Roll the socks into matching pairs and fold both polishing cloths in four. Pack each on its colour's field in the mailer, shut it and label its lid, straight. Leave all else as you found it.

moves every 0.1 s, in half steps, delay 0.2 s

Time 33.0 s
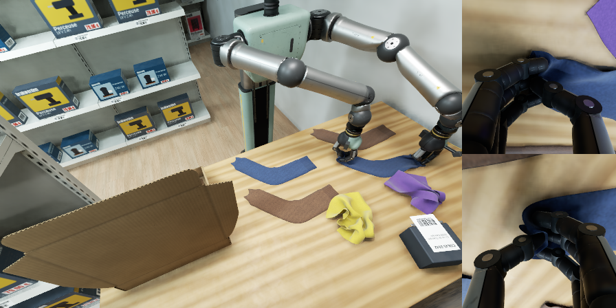C548 R608699407500600500582500443000t500498639i523501642m500514646r477501642e541596422 L684699395500600499407500464000t500499638i523501641m500489645r477501641e644602458

Rm500483494 Li500502500
Lt500489494i500502500r500502500
Rt500515492 Li500502500m500516494
Rm500482494 Lm500517494
Rt500515491r500498500 Lt500488494r500501500
Ri500498500 Lt500488493i500502500r500501500
R498498502 L497500508502500500500
R497488504m500481493r500498499 L494492511t500487492m500518493r500502499
R499478506t500515491i500498499m500480493r500498499 L490480513i500502499
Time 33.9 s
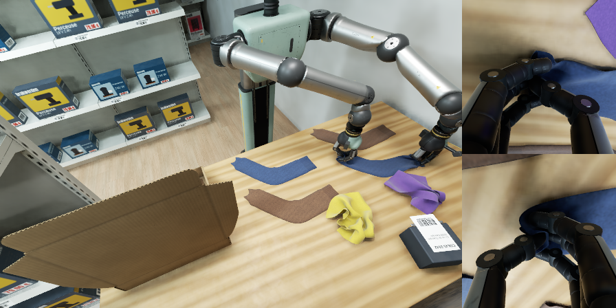C548 R607699407500600500582500443000t500499640i523499641m500515647r477498642e541596422 L684699395500600500407500464000t500497638i523505641m500488647r477504641e644602458

R499470510i500498499r500498499 L488470515m500520492
R498466514 L484464516r500501500
R496464514t500514492i500498500m500478492r500498500 L484462516m500521492r500501500
R498468512 L486466512i500501500
R497474508t500513492 L491474511t500488493r500501500
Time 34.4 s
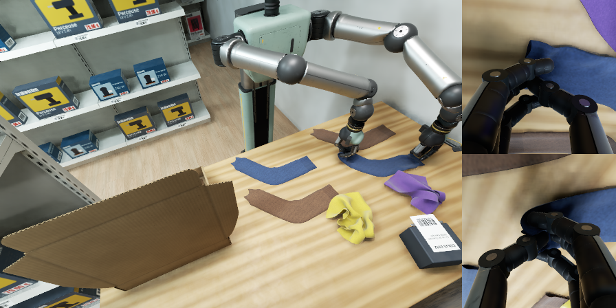C548 R608691409500600500582500443000t500502639i523497641m500516648r477496641e540591421 L681692398500600500407500464000t500496638i523506640m500488648r477506640e650592463

R497482506t500514491i500498499m500477491r500498499 L493482509m500521491
Ri500497499m500476491r500498499 Li500501500r500501500
R498498502 Lt500487492m500522491r500501500
L496498501i500501500r500501500
Li500501500m500523491r500501500
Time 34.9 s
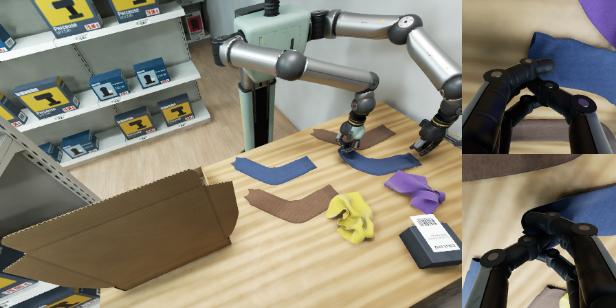C548 R608688410500600500582500443000t500503639i523495641m500516649r477495641e539589421 L680688399500600500407500464000t500495639i523507640m500488648r477507640e652589465

Rt500514491r500499500 Lt500488492m500520492
L494502503500504498500t500497497i500494502m500516493r500494502
L492506501500506498500t500506503i500489505m500510496r500489505
Rm500475490r500499500 L488508498500506498500t500516506i500482506m500503498r500483506
Ri500499500 L486510496501508496500t500512505i500489504m500505498r500489504
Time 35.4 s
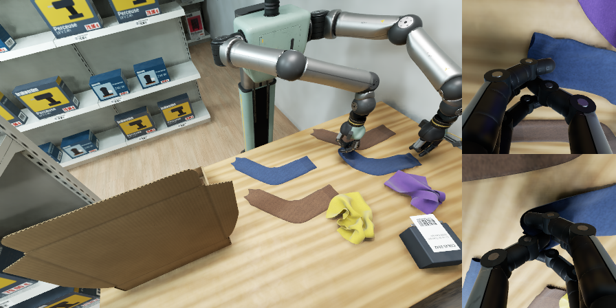C548 R608688410500600500582500443000t500503639i523494640m500516649r477494641e540589421 L680689399500600500406500465000t500496639i523506641m500487649r477505641e652589465

L486510496501510496500t500512503i500490502m500501498r500491502
L486510498501510496500t500505502i500497501m500502499r500497501
L486510498501508496500t500506501i500495501m500497500r500495501
Rt500515491r500499500 L488510496501508496500t500503500i500498500m500498500r500497500
L490508497500506498500t500506500i500495500m500495500r500494500
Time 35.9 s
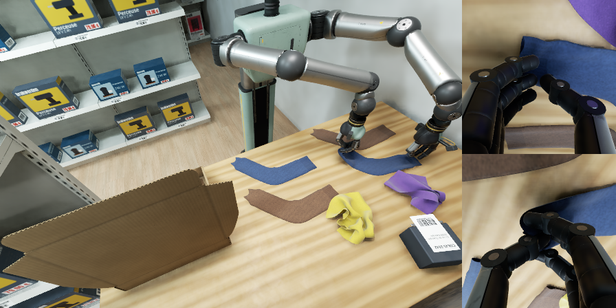C548 R608688410500600500582500443000t500503639i523493641m500516649r477494641e540589421 L677693397504600501404504474002t500511645i523490647m500491647r477491646e650590463

Rr500498499 L492508499500504498500t500508500i500492500m500492500r500492500
Rt500515490i500498500m500473490 L496508503t500510500i500490500m500490500r500490500
Rm500473489 L496510503t500512500i500488500m500488500r500489500
L496512503t500513500i500488500m500488500r500488500
Rr500499500 L496512503t500511500i500490500m500490500r500490500
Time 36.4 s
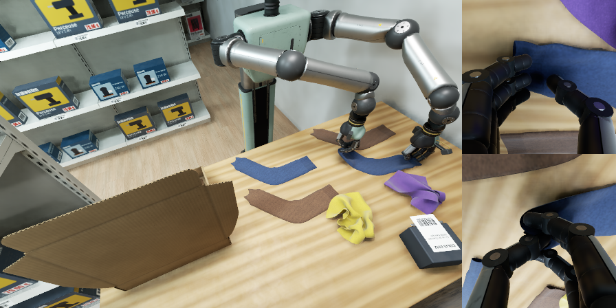C548 R608688410500600500582500443000t500504640i523493641m500516650r477492640e540589421 L676696397505600501403505477023t500521645i523480647m500480647r477480646e649592462

Ri500499499 L496512501i500493500m500493500
L496512501
Rt500515489 L496512503
L497512504r500499500
Lt500503501
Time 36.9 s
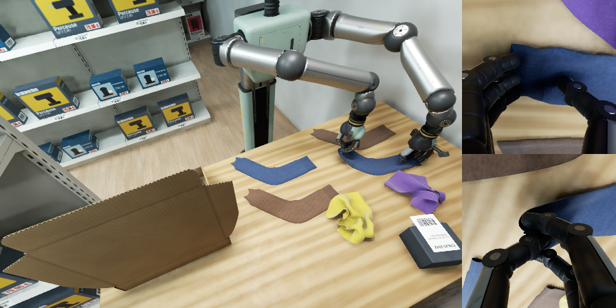C548 R608688410500600500582500443000t500504640i523491640m500517650r477492641e540589421 L675699396505600500403505477042t500530644i523470647m500470647r477470646e648594462

Lt500504501
Lt500505501
hold
Lt500501501i500503500m500503500r500502500
L497510504503500496500t500497500
L497510504503500494500t500488498i500507499m500507499r500507499
